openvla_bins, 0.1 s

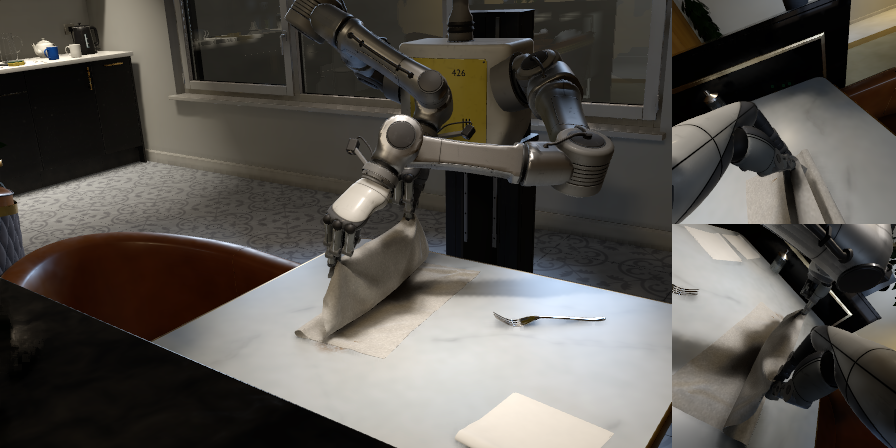R 146 -24 1417, -4 92 38, -56 29 -77, 0, tips 17 41 134, 21 54 135, 7 48 67, -11 47 60. L -2 58 1212, -19 86 47, 56 -30 77, 0, tips 17 -43 136, 18 -58 136, 7 -48 68, -11 -47 60. Camera 588, -6 -94 -33

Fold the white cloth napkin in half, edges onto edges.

115 119 134 131 126 131 0 128 128 128 128 128 128 128 128 128 128 128 128 115 119 134 134 125 135 0 128 128 128 128 128 128 128 128 128 128 128 128
